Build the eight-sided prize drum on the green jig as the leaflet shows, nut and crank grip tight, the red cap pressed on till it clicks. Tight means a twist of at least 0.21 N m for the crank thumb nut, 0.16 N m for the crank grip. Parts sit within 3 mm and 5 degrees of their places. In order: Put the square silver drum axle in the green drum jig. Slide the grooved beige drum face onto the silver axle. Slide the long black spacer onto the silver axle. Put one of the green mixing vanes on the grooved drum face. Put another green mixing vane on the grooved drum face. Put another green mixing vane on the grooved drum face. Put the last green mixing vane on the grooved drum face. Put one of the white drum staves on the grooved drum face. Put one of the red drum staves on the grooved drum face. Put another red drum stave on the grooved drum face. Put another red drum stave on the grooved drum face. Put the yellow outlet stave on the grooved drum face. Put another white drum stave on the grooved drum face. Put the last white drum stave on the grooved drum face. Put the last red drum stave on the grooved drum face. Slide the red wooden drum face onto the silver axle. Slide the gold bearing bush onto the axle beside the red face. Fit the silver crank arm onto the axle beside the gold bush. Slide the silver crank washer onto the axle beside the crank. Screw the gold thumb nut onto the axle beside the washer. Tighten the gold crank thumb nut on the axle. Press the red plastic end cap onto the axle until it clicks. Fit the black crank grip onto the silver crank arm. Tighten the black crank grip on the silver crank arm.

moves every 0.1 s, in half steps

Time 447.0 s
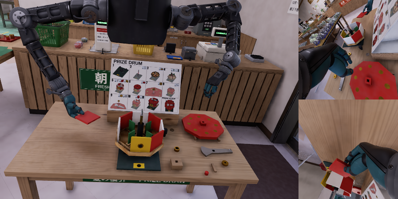C528 R428653477585500448500600500003t516536624i525553625m506555625r490543556e350549521 L596620506500600500576500565016t515469624i524438625m506438625r490460566e624516588

hold
R491498499503512495500 B500500501
R485498498507522492500
R480496498509530489500
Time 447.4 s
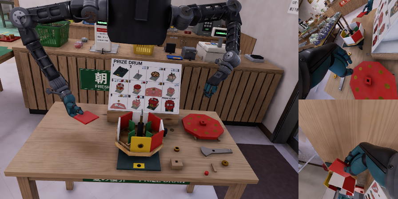C528 R427653476583499444502600501003t516536624i525553625m506555625r490543556e349549521 L596620506500600500576500565016t515469624i524438625m506438625r490460566e624516588

R479494497508534486500
R475494495511544481500
R472494493513552478500
R471492490513556473500
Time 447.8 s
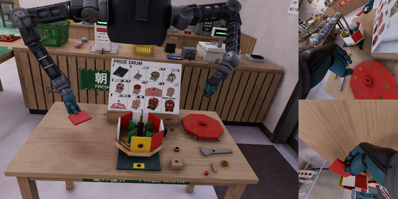C528 R420651474561496421517598507003t516536624i525553625m506555625r490543556e349549523 L596620506500600500576500565016t515469624i524438625m506438625r490460566e624516588

R472492488512556472500
R477492484513554470500
R480494483511554469500
R482492480508554467500
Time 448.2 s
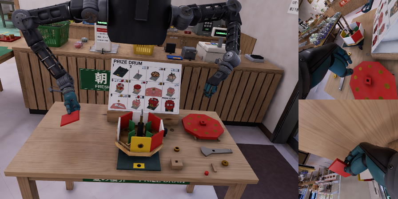C528 R414650471525495403539592505003t516536624i525553625m506555625r490543556e350551525 L596620506500600500576500565016t515469624i524438625m506438625r490460566e624516588

R485492477506554466500
R489492475507552465500
R490492473506550462500
R492490470504548461500
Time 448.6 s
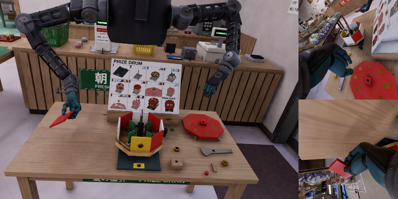C528 R410648466487498401560579491003t516536624i525553625m506555625r490543556e351556529 L596620506500600500576500565016t515469624i524438625m506438625r490460566e624516588

R496490467504548458500
R501490466502546457500
R504492465500544456500
R507492465500542453500
